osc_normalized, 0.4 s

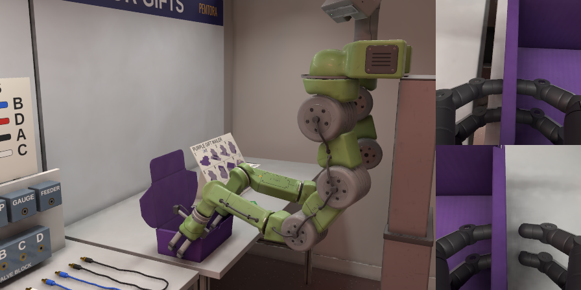R 562 -125 19, 53 -4 -85, 0 -100 4, 22, tips 19 -19 131, 18 19 130, -18 19 131, -18 -18 130. L 555 123 22, 53 3 -85, 3 -100 -1, 5, tips 19 11 129, 18 -10 129, -18 -10 129, -18 11 128. Base. Camera -128 1230 635, 43 -88 -20, -90 -44 0

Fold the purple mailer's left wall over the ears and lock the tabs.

[-0.005, 0.003, -0.058, 0.000, 0.000, 0.000, 0.65, 0.000, 0.000, 0.000, 0.000, 0.000, 0.000, 0.000, 0.000, 0.000, 0.000, -0.007, 0.006, -0.006, 0.001, 0.004, 0.000, 0.000, 0.000, 1.00, 0.000, 0.000, 0.000, 0.000, 0.000, 0.000, 0.000, 0.000, 0.000, 0.000, 0.000, 0.000, 0.000, 0.000, 0.000]
